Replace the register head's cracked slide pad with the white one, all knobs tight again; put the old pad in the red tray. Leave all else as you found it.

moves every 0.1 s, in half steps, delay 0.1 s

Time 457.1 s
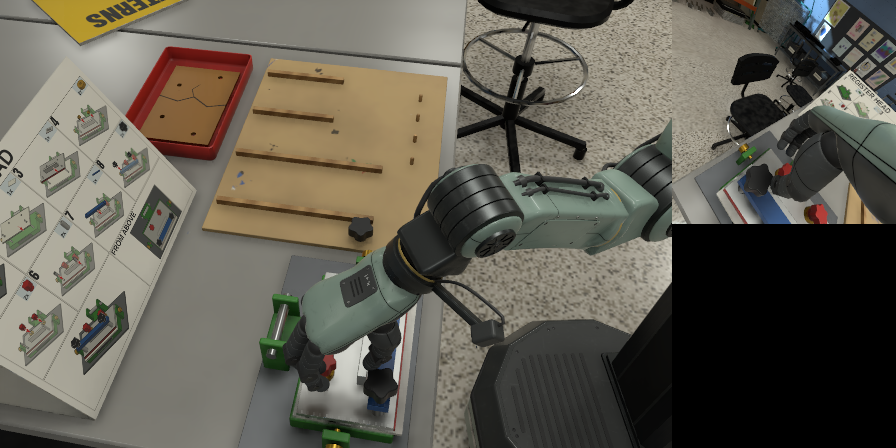C550 R507663330500600499402500480045t515524649i531588650m508588650r487548580e604640379

R522504462502490498500t507496500
R508504458500490498500t507501500
R492502462500490500500t504505500
R480500470500488500500t502506500
R472498480498488500500t499508499
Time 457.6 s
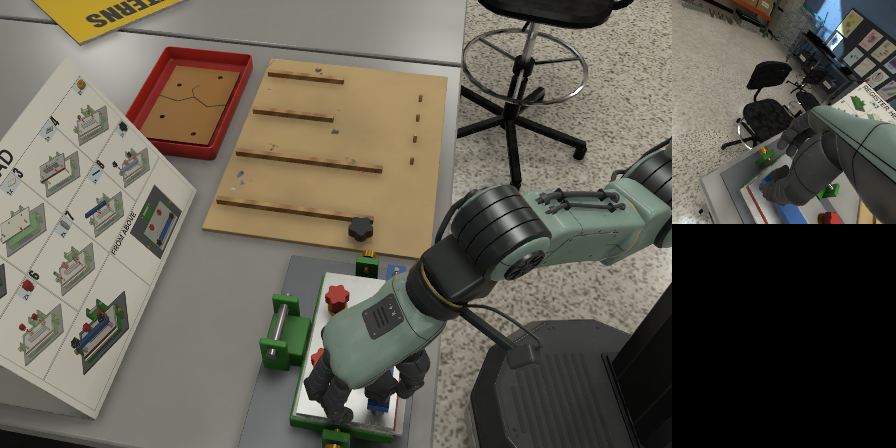C550 R511663321500600500405500470055t523514649i531588650m508588650r487548580e605640376

R466500494498490500500t498509499
R464500510500490500500t496510499
R470500526500490500500t494508499
R484500536500488500500t491504499
R500502540500488500500t491500500
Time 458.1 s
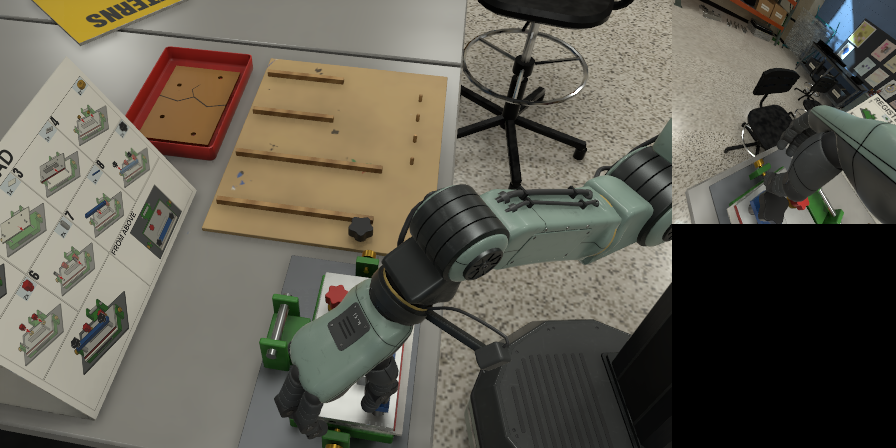C550 R503663319501600500408501460042t526527648i531588650m508588650r487548580e599637375

R518504536500490500500t492495501
R530504528500490500500t495492501
R540504512500488500500t498490501
R542504498500488500500t502489502
R540504480500488498500t505489502
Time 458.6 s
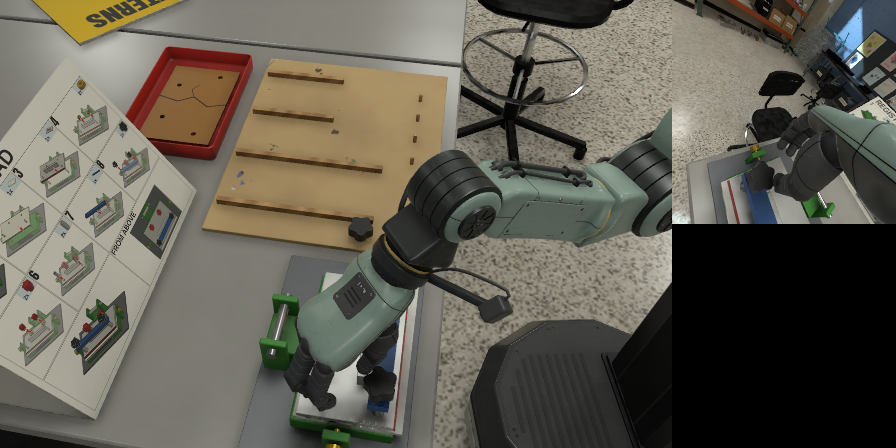C550 R507663327500600500413500451039t512530647i531588650m508588650r487548580e602640381

R532504466500490498500t509493502
R518502458500490500500t511498501
R502502456500490500500t510504500
R484502464500490498500t507508500
R470500476498490500500t504510499
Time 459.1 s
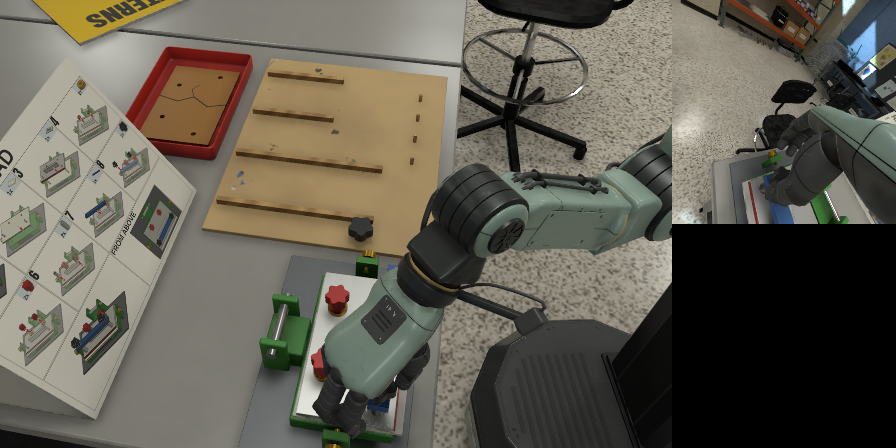C550 R513663318500600501419501441055t521514649i531588650m508588650r487548580e602639378

R464500492498490500500t501511499
R464500506500490500500t497510499
R470500520500490500500t494507499
R482502532498488500500t492502500
R496502538500488502500t491498500
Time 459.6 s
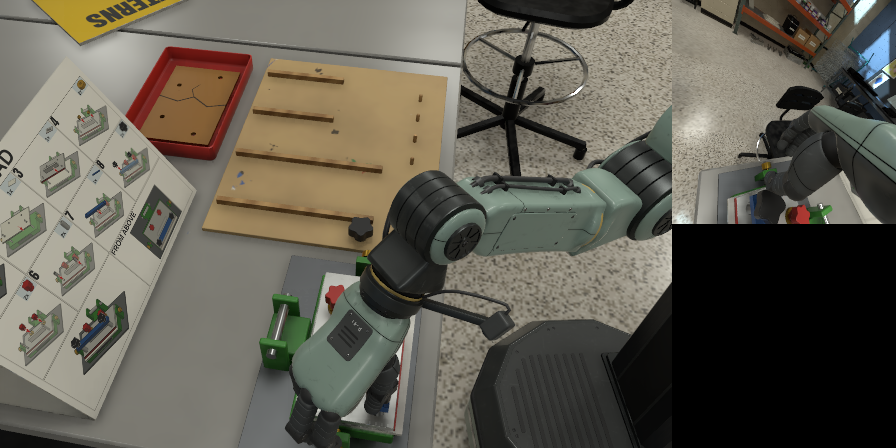C550 R505663317501600500424501435040t526529648i531588650m508588650r487548580e596636377

R510502540500488500500t492494501
R526504532500488500500t494491501
R538504520500490500500t498488502
R544504502500490498500t502487502
R544504488500490498500t506489502
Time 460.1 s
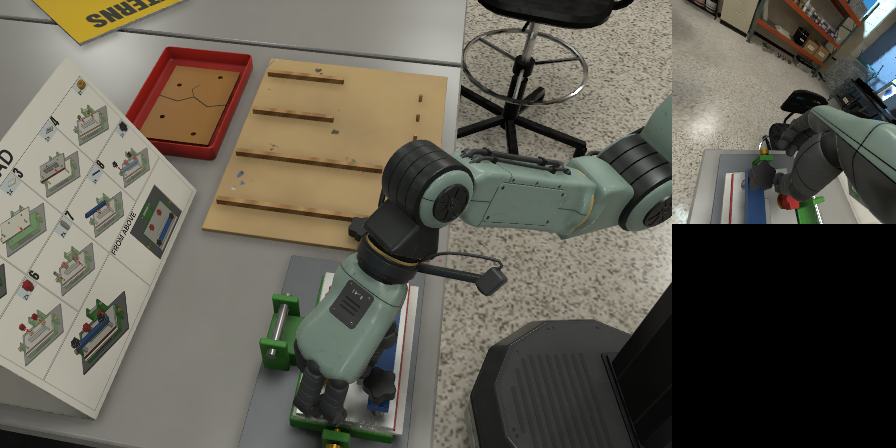C550 R508663325499600500432499427039t512530647i531588650m508588650r487548580e598638382

R536504470500488498500t510494501
R526502462500490500500t510500501
R514502474500494500500t510506500
R504502490t506509500
R498502500t503510499
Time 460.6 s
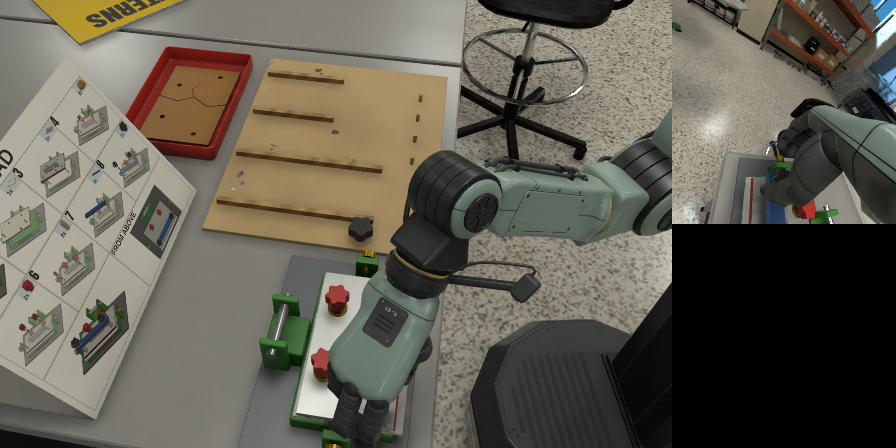C550 R516663319500600500439500421054t522515649i531588650m508588650r487548580e602640381

R498500502t500510499
Rt498509499
R498500498t497509499
R496500494t496507499
R496500490t495507499
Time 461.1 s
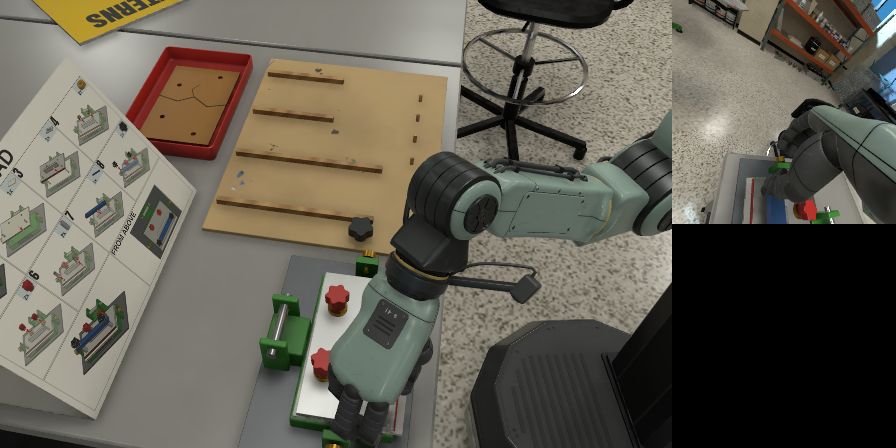C550 R516663319500600500439500421047t525522649i531588650m508588650r487548580e601640381

R494500488t494506499
R492500490t494506499
R490500492t494506499
R490500492t493505499
R488500494
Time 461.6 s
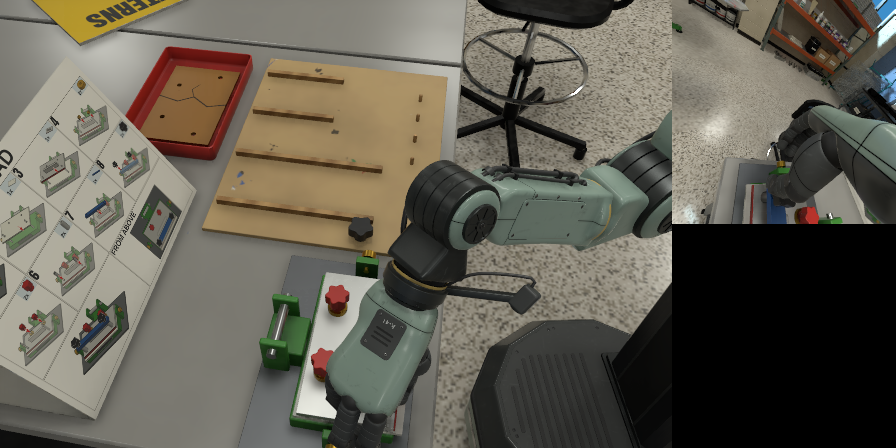C550 R515664316500600500439500421044t522525648i531588650m508588650r487548580e600639379

R486500496t493502500
R486500498
R488500500t493499500
R486500502t493497500
R486500502t493496500
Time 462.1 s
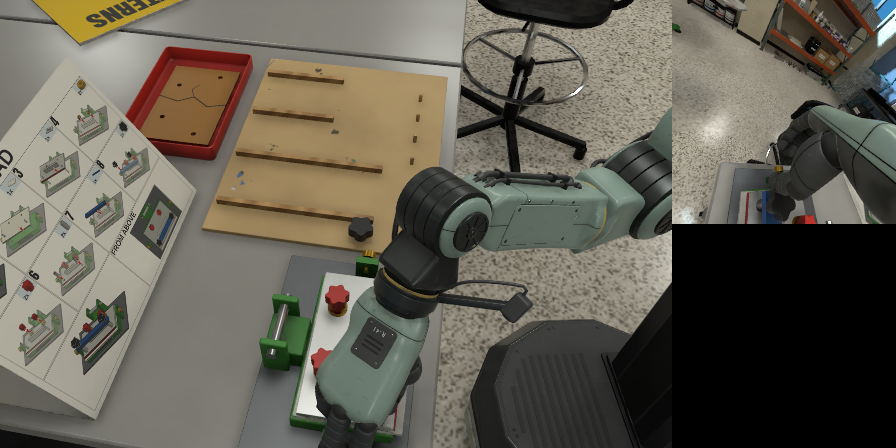C550 R513663314500600500439500421040t520529648i531588650m508588650r487548580e598637378

R486500504t493495500
R486500506t494493500
R488500508t495492500
R488502508
R488502510t496491500
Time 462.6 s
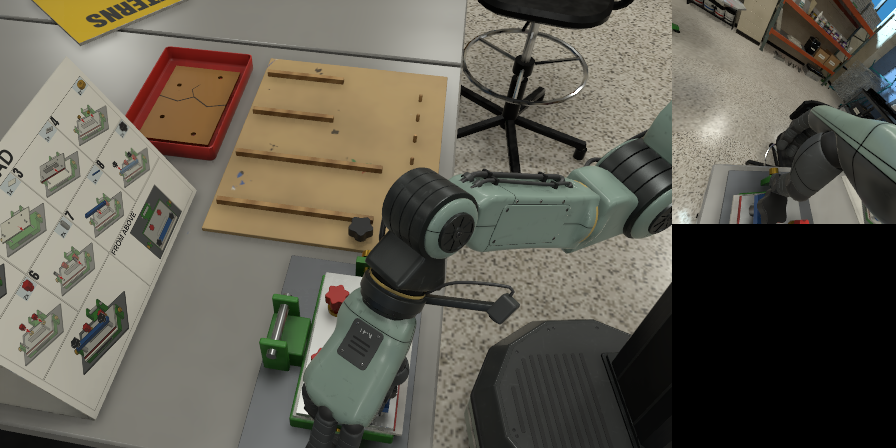C550 R509663314500600500439500421041t518528648i531588650m508588650r487548580e596636377

R488502514t496491500
R490502514
R492502514t497490501
R494504516t497490501
R496504516t498489501
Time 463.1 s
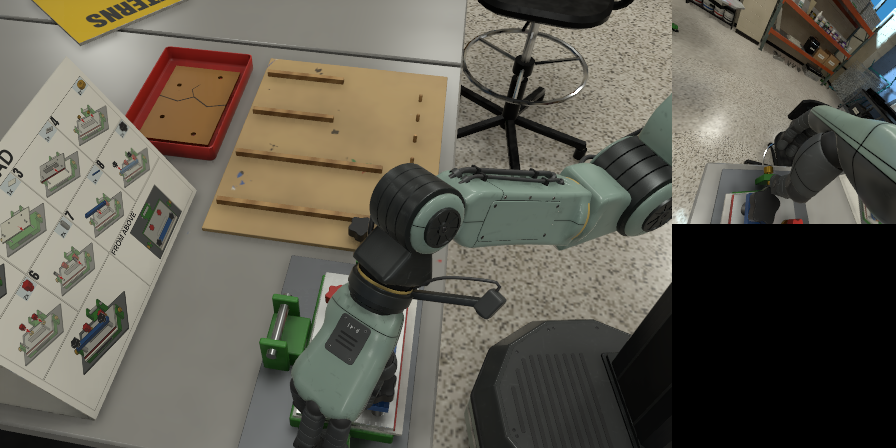C550 R506663315500600500439500421042t518527648i531588650m508588650r487548580e594635377

R498504516
R498504518t498488501
R500504520t497487501
R502504522t497486501
R504504520t499485501
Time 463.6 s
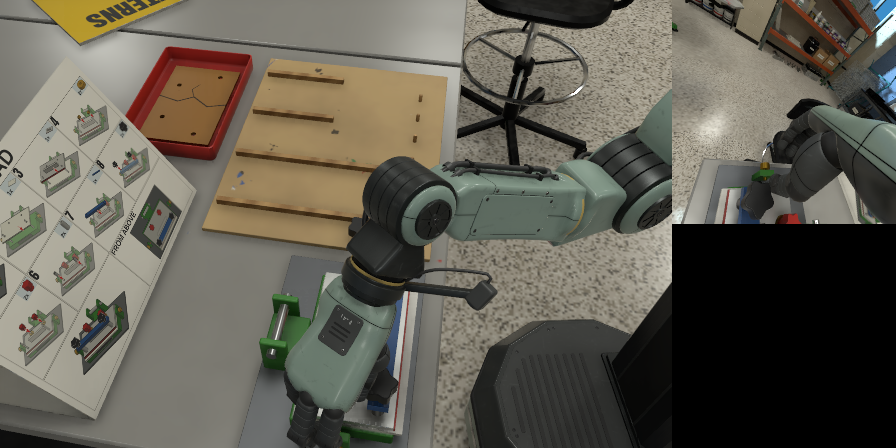C550 R505663318500600500439500421042t518527648i531588650m508588650r487548580e593635378

R502498498500500500500
R504502492t502486501
Rt504489500
Rt506492500
Rt507493500
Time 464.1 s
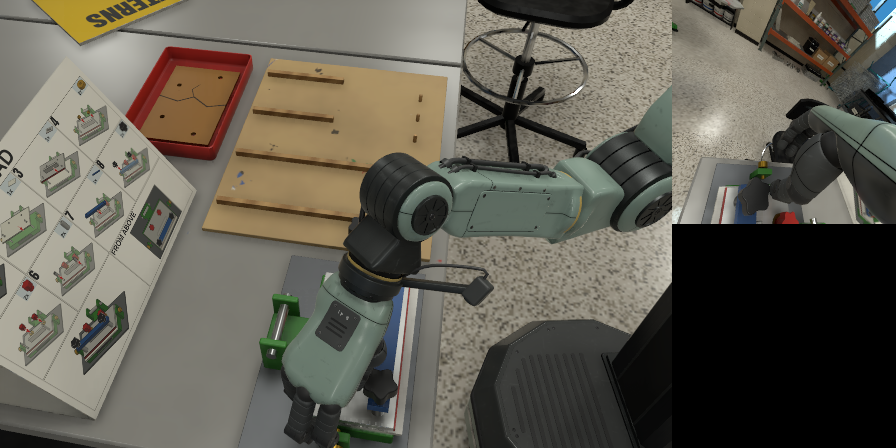C550 R504663318499600500439499421049t514520648i531588650m508588650r487548580e593635378

Rt508494501
R506506502500502498500t509490501i500503501m500504500
R500510504502502498500t510490501
R496512512i500503500
R506512530t509491500
